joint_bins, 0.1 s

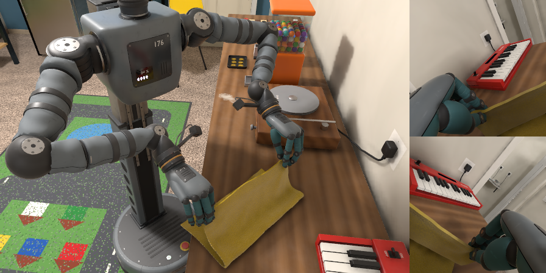R joints 76 40 -109 127 2 -83 104, 465 -72 115, 41 1 -91, 91 3 41, 0, tips 13 41 125, 23 51 126, 4 52 126, -13 47 122, -28 49 109. L joints 43 76 -73 128 -4 -44 97, 463 210 117, 41 -21 -89, -91 -4 -41, 0, tips 15 -42 125, 23 -52 126, 4 -52 126, -12 -47 121, -27 -49 110. Torso joints 742. Camera 773 -328 697, -60 48 -65, 62 78 1

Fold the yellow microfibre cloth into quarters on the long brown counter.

116 124 116 128 98 115 137 0 128 128 128 128 128 128 128 128 128 128 128 128 128 128 128 103 125 131 127 85 120 150 0 128 128 128 128 128 128 128 128 128 128 128 128 128 128 128 128
